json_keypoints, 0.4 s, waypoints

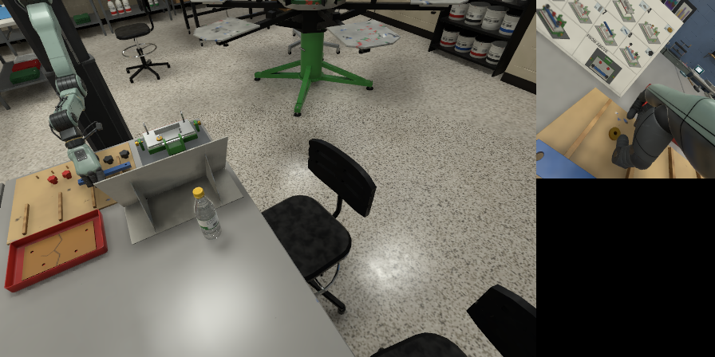R 763 -163 964, 0 0 -100, 99 -15 0, 22, tips 22 28 129, 22 85 130, 8 53 90, -13 48 80. Base. Camera 1830 -144 1747, -57 42 -71, 64 76 -7
{"arm": {"points": [762.3, -163.2, 1084.3, 741.9, -159.8, 964.3, 783.5, -166.2, 964.4], "thumb": [22.3, 27.8, 129.2], "index": [22.4, 85.3, 130.2], "middle": [8.1, 52.8, 89.9], "ring": [-13.3, 48.3, 79.9]}, "base": [0.0, 0.0, 0.000]}

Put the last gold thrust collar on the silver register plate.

{"arm": {"points": [764.6, -164.3, 1036.8, 742.8, -161.3, 916.9, 785.0, -167.8, 916.7], "thumb": [22.4, 27.5, 129.3], "index": [21.9, 85.4, 130.2], "middle": [8.2, 52.9, 90.0], "ring": [-13.4, 48.3, 80.1]}}
